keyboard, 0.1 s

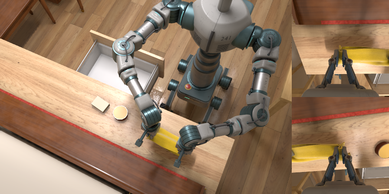R -36 1214 298, -4 99 -10, -87 1 49, 8. L 107 1215 218, -5 99 -10, -88 0 48, 9. Base. Camera 2112, -4 93 37, 100 5 0

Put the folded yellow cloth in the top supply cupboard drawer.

R> d3 r12 w19 x3 L> d2 r13 w19 x4
